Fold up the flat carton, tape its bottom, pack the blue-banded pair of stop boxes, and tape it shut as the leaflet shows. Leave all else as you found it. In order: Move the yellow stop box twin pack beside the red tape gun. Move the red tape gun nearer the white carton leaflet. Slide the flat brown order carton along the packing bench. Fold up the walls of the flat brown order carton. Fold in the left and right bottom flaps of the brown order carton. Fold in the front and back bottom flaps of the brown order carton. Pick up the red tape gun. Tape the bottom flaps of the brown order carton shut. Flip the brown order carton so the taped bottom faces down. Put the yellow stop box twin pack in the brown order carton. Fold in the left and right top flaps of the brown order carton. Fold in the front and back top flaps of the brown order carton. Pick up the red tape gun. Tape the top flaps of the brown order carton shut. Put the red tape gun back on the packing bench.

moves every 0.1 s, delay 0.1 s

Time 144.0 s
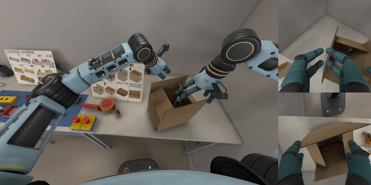C549 R559580313494600505400494500112t519434631i519566631m481566631r481434631e621543266 L531576350555575536556499417004t518510631i519490631m481490631r481510631e434556299 E494550

R490501482510478497500 L499510515501496499500
R492501486507484498500 L499510508
hold
hold
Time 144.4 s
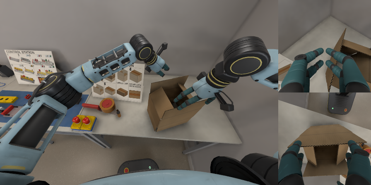C549 R556581308496599515403500475112t519434631i519566631m481566631r481434631e622545262 L531578357553575540560499420004t518510631i519490631m481490631r481510631e436557299 E494550

hold
hold
hold
R499513499499500499500 L499503498
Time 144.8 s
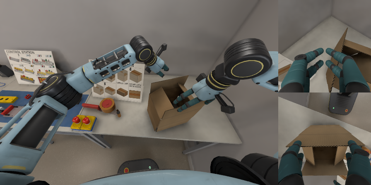C549 R556581307496599515404500473112t519434631i519566631m481566631r481434631e623545262 L531579357553575540560499420004t518510631i519490631m481490631r481510631e436557299 E494550

R499527500497500499500 L499508499
R498539501495500498500 L499511499
R498542502494500498500 L499513500
R498541501495500498500 L498513500
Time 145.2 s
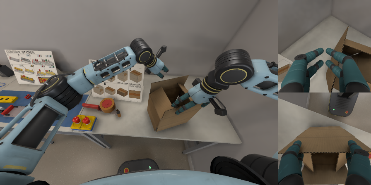C549 R556590308497599512404500473112t519434631i519566631m481566631r481434631e622546263 L531581357553574540560499420004t518510631i519490631m481490631r481510631e436558299 E494550

R499538500496500499500e497503505 L498513499
R499534499 L498513499
R499530499m500499500 L499512497
R499521499r500501501 L502508489
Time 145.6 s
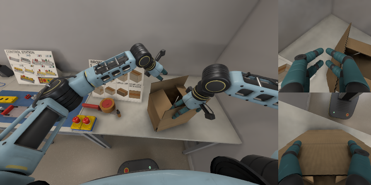C549 R555602308498600507404500473112t519434631i519566631m481567631r481433631e622547265 L531586357553574540560499420004t518510631i519490631m481490631r481510631e435560299 E494550

L505504480500501500500
Rr500501501 L507501472500504500500
Rr500501500 L508500469500507500500r500501500
L508502467500509500500e494502499
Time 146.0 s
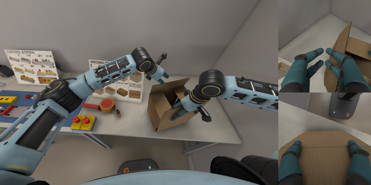C549 R556606308498600507404500473112t519434631i519566631m481567631r481433631e622548265 L532587351555574538558499419004t518510631i519490631m481490631r481508631e434562299 E494550

L508504468500510500500
Rm500498501 L507510469500512500500r500505501
Rr500502501 L507515472500513500500r500506502
L506521476500514500500r500507502
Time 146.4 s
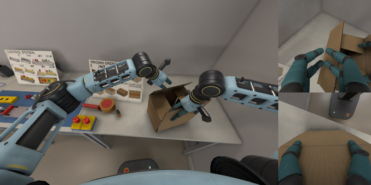C549 R556606308498600507404500473112t519434631i519566631m481567630r481433631e622548265 L535589343558574533549500413004t518510631i519490631m481490631r481506630e433563298 E494550

L504526481500514500500r500508502
L502530488500515500500
Rr500502501 L499532495500515500500r500507502
Rm500497502 L498529502500512500500r500508503
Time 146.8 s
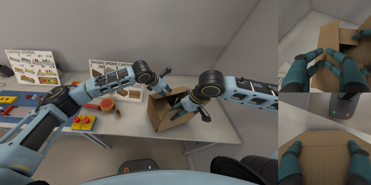C549 R556606309498600507404500473112t519434631i519566631m481567631r481433631e622548266 L536598337563574522533500406004t518510631i519490631m481490631r481509629e431569297 E494550

R502498500r500503501 L497523507500508500500r500508503
R516485503503500501500 L497515507
R530469505507500502500
R532454506512500503500m500500499r500499500 Lr500501501
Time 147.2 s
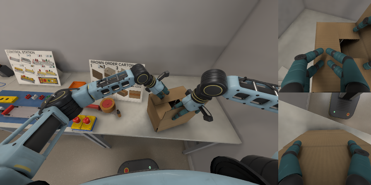C549 R560603310497599510404500473112t519434631i519566631m481564632r481436632e624549260 L536602339565574517527499404004t518510631i519490631m481491631r481515631e432571297 E494550

R524448507515500504500m500501499 Lr500500501
R510459514515500503500m500502499 Lm500499500r500499501
R499475522514500503500
R493491528511500502500 Lr500499501
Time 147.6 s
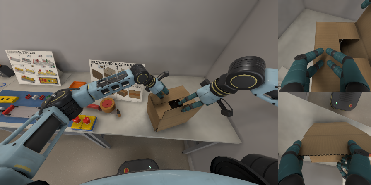C549 R565590313493597524404500473112t519434631i519566631m481565631r481434631e625551252 L536602339565574517527499404004t518510631i519490631m481489631r481513631e432571297 E494550

R491502531509500502500 Lr500499501
R491511529 Lm500501501r500499502
R492518526 Lm500503500r500501502
R494525520i500498501 Lm500505500
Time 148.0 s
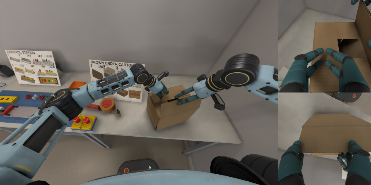C549 R563590322491594532404500472112t519434631i519568630m481566631r481434631e625550255 L536602340564574518527500404004t518510631i519490631m481485632r481509631e432571297 E494550

R495530514 Lm500506499r500503501
R497534507501501500500i500496502 Lm500508499r500504501
R499533500i500495502 L500504500499499500500
R501519496i500494502r500499499 L498490504499494500500m500506499
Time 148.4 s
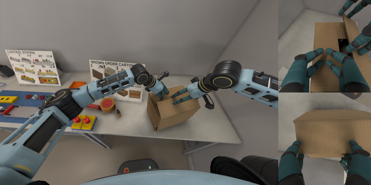C549 R562599327491594533404500472112t519433631i519569630m481566631r481434632e624550259 L536602339565574518526500404004t518510631i519490631m481489631r481512632e432571297 E494550

R502499494i500494502 L494473506500488500500m500504499e494483504
R502483492t500502501 L486457501501488500500m500499500
R502475490499501499500 L476450492501491500500t500505500i500494500m500492500r500504499
R501473488497500499500i500495502 L465453485501495500500t500517500i500482500m500479500r500519498
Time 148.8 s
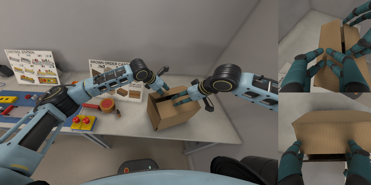C549 R562599325491594533404500473112t518434631i519566631m481567631r481434631e624550256 L533594340562574524536500407004t518510631i519490631m481492631r481512632e430567297 E494550

R501472488495500498500i500500501 L455460483500496500500t500528500i500471500m500469500r500528498
R501473489494500498500i500502499m500499500 L447471484500495499500t500536500i500464500m500463500r500535499
R501474490494501498500t500505499i500496499m500493500r500507500 L440481486500494499500t500532500i500467500m500466500r500532500
R501477491495503498500t500511499i500490499m500488500r500513500 L437489486500493499500e445498475
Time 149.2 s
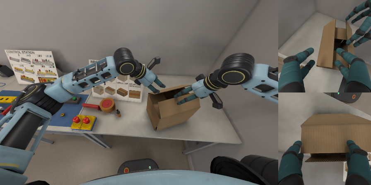C549 R563590322492595529404500473112t518435632i519564632m481566631r481434631e624549256 L520581335562574528542500409067t518543632i519460632m481460632r481541632e418562296 E494550

R501479493496505499500t500511499i500489499m500488499r500512500 L434494486500492499500i500488499r500511499
R502482496497506499500t500511500i500489500m500489500r500512500 L434495486500492499500t500503499
R501485498498508499500t500512500i500489500m500489500r500512500 L433496486500492499500
R501487500499509499500t500513500i500488500m500488500r500512500 L433496487500491500500r500501500
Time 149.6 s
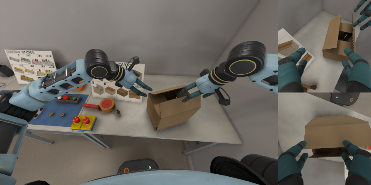C549 R564584320494597525402500478088t518448631i519552631m481552631r481448631e624548258 L499579332560572534549500413097t518557631i519443631m481443632r481557631e401562287 E494550

R501488502499510500500t500512500i500489500m500488500r500512500 L433496487500491500500
R501489503500510500500t500511500i500489500m500489500r500512500 L433496487500491500500
R501489503500510500500t500505500i500495500m500490500r500505500 L433496487500492499500
R500489503500510500500t500504500i500495500m500495500r500505500 L433496487501492499500
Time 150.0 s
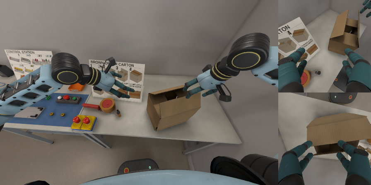C549 R564580321497597524401500489060t518463631i519539631m481539631r481462631e624546260 L478578328557572540558500418098t518558631i519443631m481443631r481558631e385562272 E494550

R501490503500510500500t500501500i500499500m500499500r500502500 L437496487501492500500
R500493501t500507499i500490499m500492499r500511499 L454496490500494500500
R500496500t500501500i500497500m500498500r500502500 L474498494
Rt500506500i500490499m500489499r500509499
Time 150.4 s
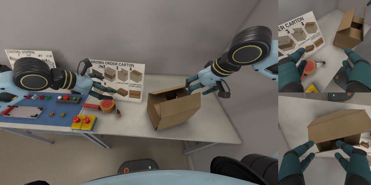C549 R565577322499597524400500498050t518468631i519534631m481533631r481468631e623545263 L460577325555570545564500423098t518558631i519443631m481443631r481558631e375558253 E494550

Rt500498500i500501500m500502500r500497500
Rt500498500i500502500
L499499499
hold
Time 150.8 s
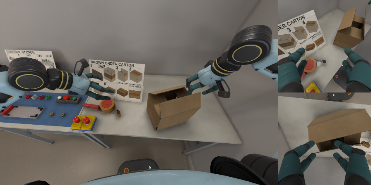C549 R565577322499597524400500499050t518467631i519532631m481532631r481467631e623545263 L459577325554571545565499424098t518558631i519443631m481443631r481558631e374557250 E494550

B500501501
B500505509
B499512524
B498521541
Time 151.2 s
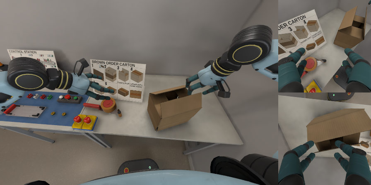C549 R565577322499597525400499499052t518466631i519534631m481534631r481466631e623545262 L458576325554571545565500424098t518558631i519443631m481443631r481558631e374557251 E494550

B497528555
B496534564
B495536569
B495536569
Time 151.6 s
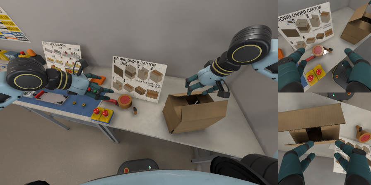C549 R564577322499597524400500499052t518466631i519534631m481534631r481466631e626545260 L458577325554571545565499424098t518558631i519443631m481443631r481558631e377557253 E494550

B496532563
B497527553
B498520539
R504501500 B499511522
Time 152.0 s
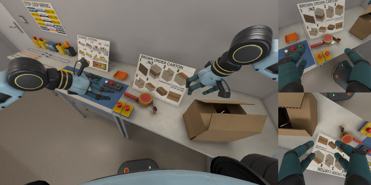C549 R565577322500597524400500499052t518466631i519534631m481534631r481466631e626545261 L459577325554571545564499424098t518558631i519443631m481443631r481558631e377557252 E494550

hold
hold
hold
hold
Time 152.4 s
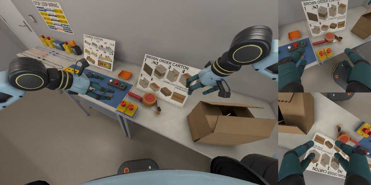C549 R565577322499597524400500499052t518466631i519534631m481534631r481466631e623545263 L459576325554571545564499424098t518558631i519443631m481443631r481558631e374557250 E494550

hold
hold
hold
hold
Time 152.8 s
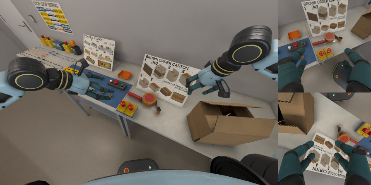C549 R565577322500597524400500499052t518466631i519534631m481534631r481466631e623545263 L459577325554571545565499424098t518558631i519443631m481443631r481558631e375557250 E494550

hold
R493505504498507501500
R484511509496515501500
R476516514495521502500
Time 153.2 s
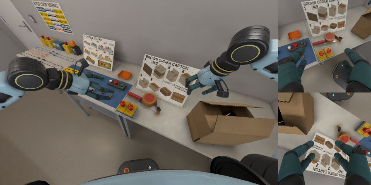C549 R564578323500597523400499502052t518466631i519534631m481534631r481466631e622545264 L458576325554571545565499424098t518558631i519443631m481443631r481558631e374557250 E494550

R474518516494523502500
R474518516494523502500
R475518516494523502500
R475518515495524503500
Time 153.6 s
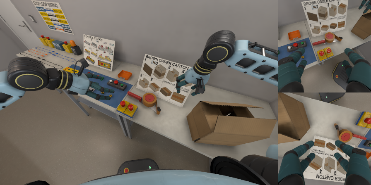C549 R556584328503599516404499527052t518466631i519534631m481534631r481466631e618542275 L459577325554571545565499424098t518558631i519443631m481443631r481558631e374557250 E494550

R474518515495524503500
R474518516495524503500
R474518516495523503500e477498527
R474518516495523504500e478499524
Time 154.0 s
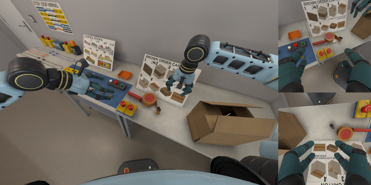C549 R548590333504600508414499552052t518466631i519534631m481534631r481466631e611541285 L458576325554571545565499424098t518558631i519443631m481443631r481558631e374557250 E494550

R474518516495523505500e477500523
R474518516496523505500
R474518517496523505500
R474519517497524505500
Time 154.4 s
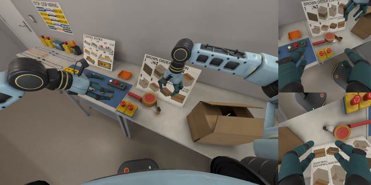C549 R540596339501600502431499572052t518466631i519534631m481534631r481466631e603541293 L459577325554571545565499424098t518558631i519443631m481443631r481558631e374557250 E494550

R473519517497524506500
R473518516497524506500
R473518516498524507500
R474518517498524507500
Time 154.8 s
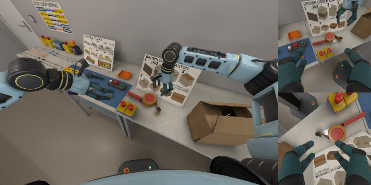C549 R531602344495600498452499588052t518466631i519534631m481534631r481466631e596544299 L459577325554571545565499424098t518558631i519443631m481443631r481558631e374557250 E494550

R473518517499523507500
R473518517499523507500
R473518517499523507500e482508509
R473518517500524507500
